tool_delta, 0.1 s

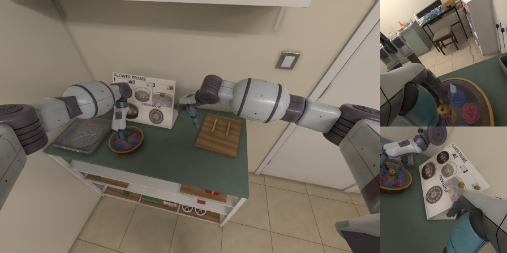R -13 543 555, 0 100 1, -65 0 76, 85, tips 21 -14 152, 22 128 153, 8 54 93. L -372 665 538, -1 100 1, -10 -1 100, 17, tips 21 -40 153, 34 -76 154, 9 -78 154. Base. Head -9 48. Camera 732, 0 74 67, 100 0 0

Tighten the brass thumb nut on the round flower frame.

R500500500500500500501t501500500i500502500m500500500 L500499500500500500485t499484495i499505498m500507497 B500500500
